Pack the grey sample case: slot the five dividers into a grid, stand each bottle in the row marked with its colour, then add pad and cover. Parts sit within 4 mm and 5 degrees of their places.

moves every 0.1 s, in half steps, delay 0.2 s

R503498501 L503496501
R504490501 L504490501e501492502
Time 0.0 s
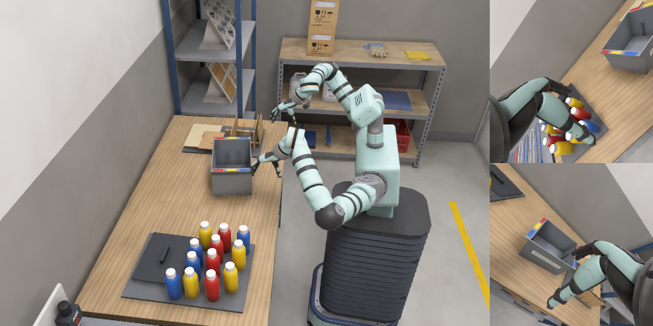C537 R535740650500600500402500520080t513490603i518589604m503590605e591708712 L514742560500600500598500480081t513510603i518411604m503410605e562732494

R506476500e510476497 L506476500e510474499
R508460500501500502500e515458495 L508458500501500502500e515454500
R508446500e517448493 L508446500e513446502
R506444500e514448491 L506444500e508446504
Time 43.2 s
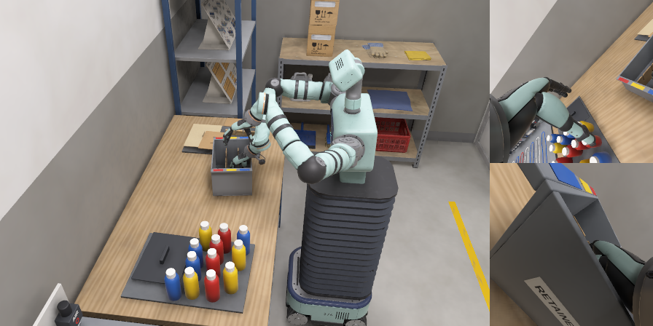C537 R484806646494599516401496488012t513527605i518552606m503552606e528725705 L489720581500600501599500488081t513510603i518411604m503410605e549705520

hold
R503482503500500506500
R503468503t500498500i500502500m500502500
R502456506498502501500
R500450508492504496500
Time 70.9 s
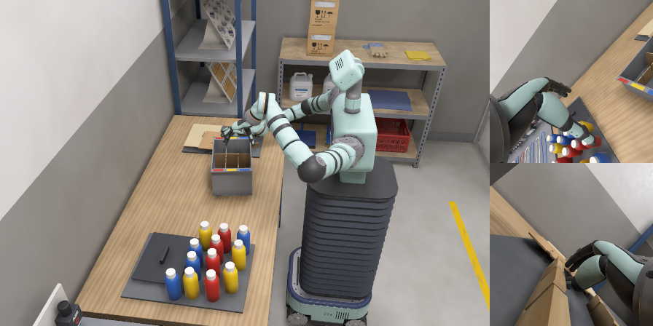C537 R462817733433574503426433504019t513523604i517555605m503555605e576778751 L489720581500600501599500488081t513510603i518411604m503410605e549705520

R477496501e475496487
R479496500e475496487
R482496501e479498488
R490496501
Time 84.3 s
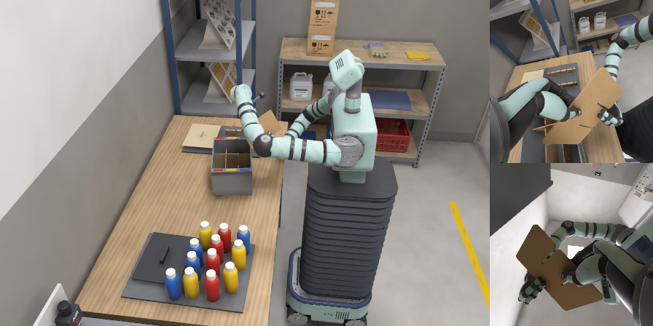C537 R518765665447415500528482406001t513533604i516548606m504546605e578786745 L506750666547587485525470408000t513465604i516455605m504456606e514727585

Rt500494500i500506500m500507500
Ri501504500
Rt500497500
Rt500498500
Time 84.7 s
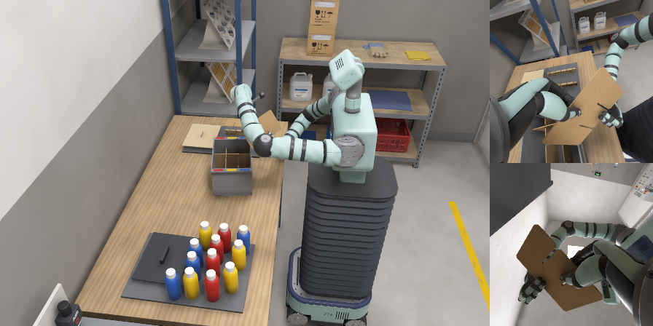C537 R518765665447415500528482406011t513528604i516552605m504552605e578786745 L506750666547587485525470408000t513465604i516455605m504456606e514727585

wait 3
R503498497
R510508497
R516520497
R523530499
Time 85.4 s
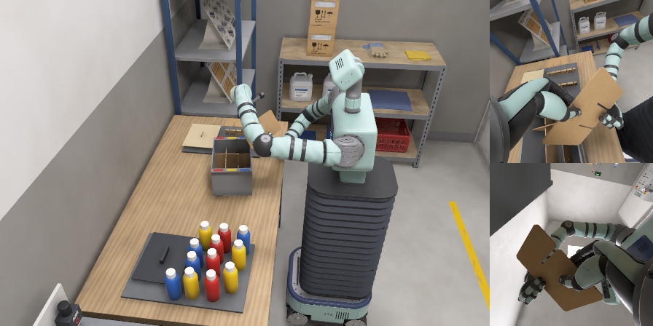C537 R519766665447415500528482406015t513525604i517553605m504554605e578786745 L506750666547587485525470408000t513465604i516455605m504456606e514727585

R527536498
R524532497
R518524499
R510514499
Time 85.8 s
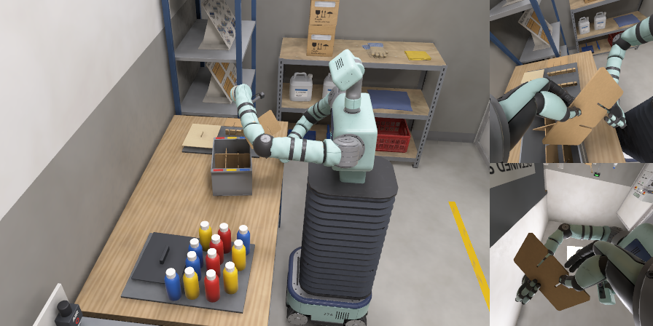C537 R523773664447415500528482406015t513525604i517553605m504554605e582789744 L506750666547587485525470408000t513465604i516455605m504456606e514727585

hold
hold
Lt500483493
L499498498
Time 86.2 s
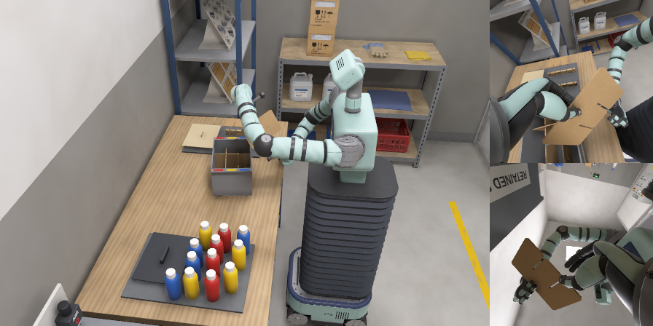C537 R525775665448415500529482406015t513525604i517553605m504554605e582789743 L507750666547587485525470408000t513465604i516455605m504456606e514727585

L485498492504504505500
L467498487508510512500
L449496478512514519500
L435496472516518524500
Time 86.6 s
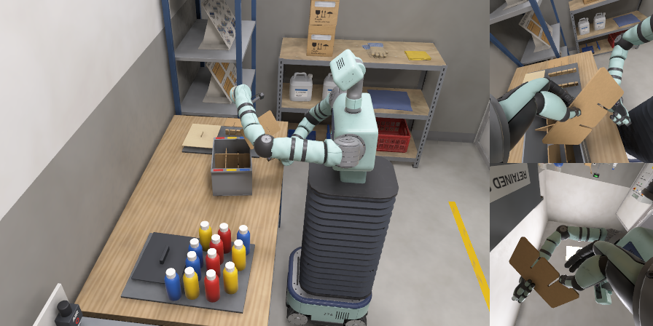C537 R525775665448415500529482406015t513525604i517553605m504554605e582789743 L502750664541590486522476406000t512465604i516455605m504456606e514728584

L428496470516520526500
L428498470516520526500
L428502470517520528500
L430510469516518526500
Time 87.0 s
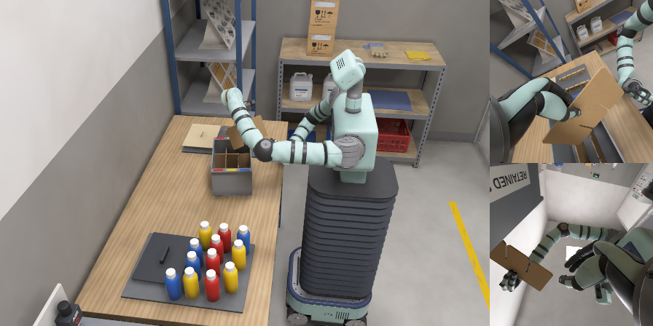C537 R525775665448415500529482406015t513525604i517553605m504554605e582789743 L487750659523597493513490401000t512465604i516455605m504456606e513731581

L451522477510512520500
L476534489505506511500
L490524495502504506500
hold
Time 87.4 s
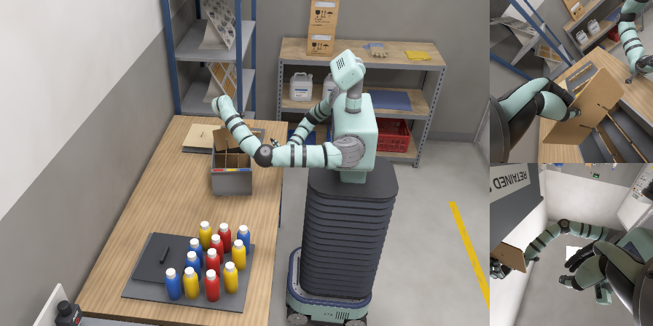C537 R525775665448415500528482406015t513525604i517553605m504554605e582789743 L476755655509600500504500400000t512465604i516455605m504456606e514737579

hold
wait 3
L497500499
hold
L498498501
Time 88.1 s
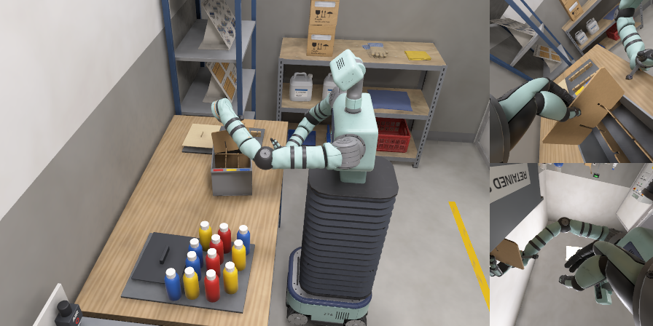C537 R525775665448415500529482406015t513525604i517553605m504554605e582789743 L475756655508600500503500400000t512465604i516455605m504456606e514738579

hold
hold
L501500497504504501500
L501502497506508500500
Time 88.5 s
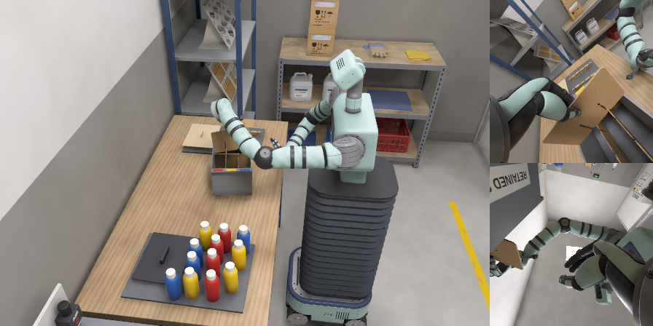C537 R525775665448415500529482406015t513525604i517553605m504554605e582789743 L475756655508600500502500400000t512465604i516455605m504456606e514738580

L499504498504510501500
L499504498505512503500
L501504497507512502500
L502504499504510501500
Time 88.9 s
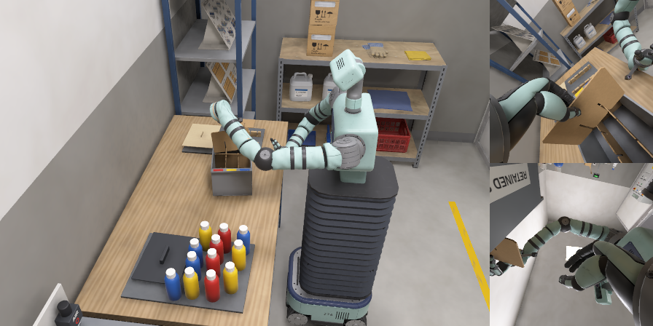C537 R525775665448415500529482406015t513525604i517553605m504554605e582789743 L475757655507600503495504400000t512465604i516455605m504456606e514740580

L500510500502506499500
L499516498
L499514498
L497508499
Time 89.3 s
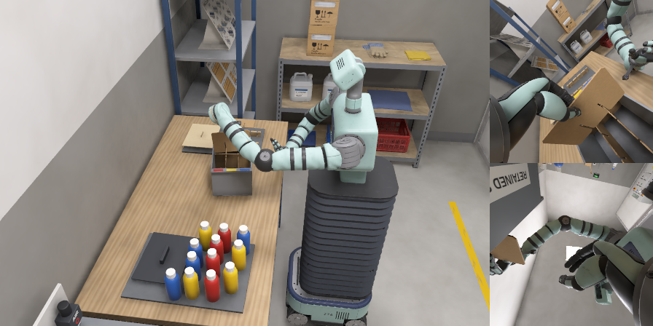C537 R525775665448415500529482406015t513525604i517553605m504554605e582789743 L476760655507600505490506401000t512465604i516455605m504456606e514742580

L493502498
L491502499t500484493
L496502499
L499504498
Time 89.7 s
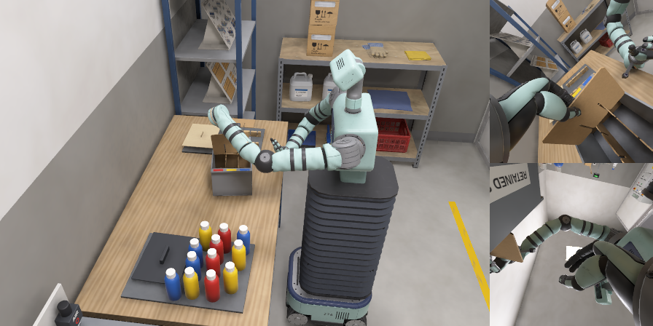C537 R525775665448415500529482406015t513525604i517553605m504554605e582789743 L474761655507600505491506401000t512465604i516455605m504456606e514742581

L501508497
L501512497
L504516499501500502500
L506520498501500504500
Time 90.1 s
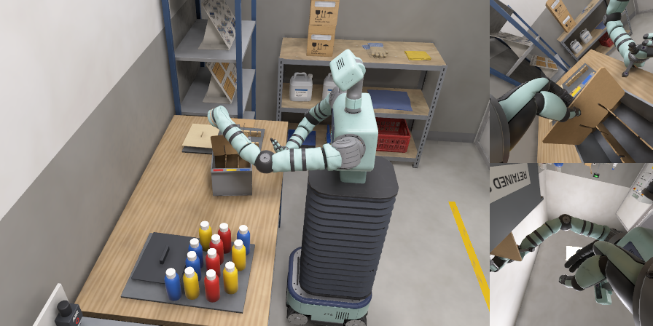C537 R525775665448415500529482406015t513525604i517553605m504554605e582789743 L475764655507600505491506401000t512465604i516455605m504456606e514744580

L508526500500500508500
L510532499500500513500
L508524500
L504512499499500504500
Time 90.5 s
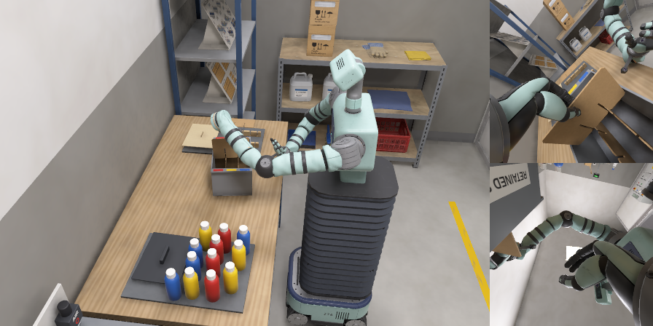C537 R525775665448415500529482406015t513525604i517553605m504554605e582789743 L476769655501600506490506401000t512465604i516455605m504456606e515749577

L501504497
hold
hold
hold
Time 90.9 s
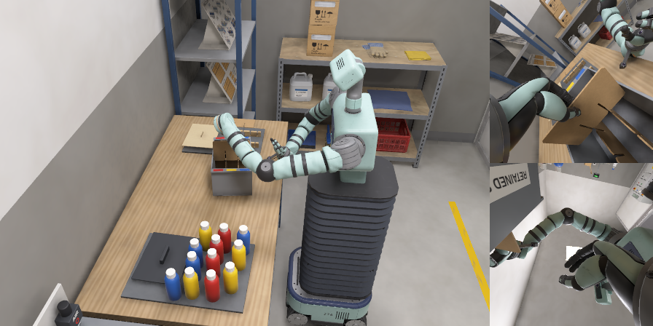C537 R525775665448415500529482406015t513525604i517553605m504554605e582789743 L476771655499600505490505401000t512465604i516455605m504456606e516751576

L500504500
L500510500502498499500
L502514499
L501516497
L499518498
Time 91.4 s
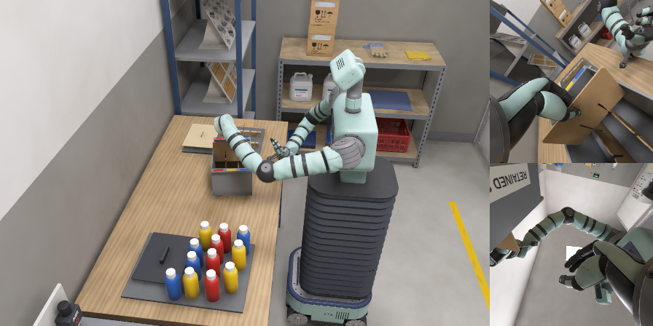C537 R525775665448415500529482406015t513525604i517553605m504554605e582789743 L477773655499600506491506401000t512465604i516455605m504456606e516752576

L499516498
L499508498
hold
hold
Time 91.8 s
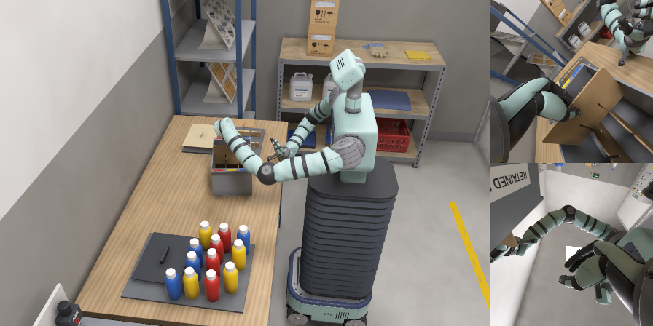C537 R525775665448415500529482406015t513525604i517553605m504554605e582789743 L477777655499600506491506401000t512465604i516455605m504456606e517754576

L500518500
L500536500
L499548498
L501552497
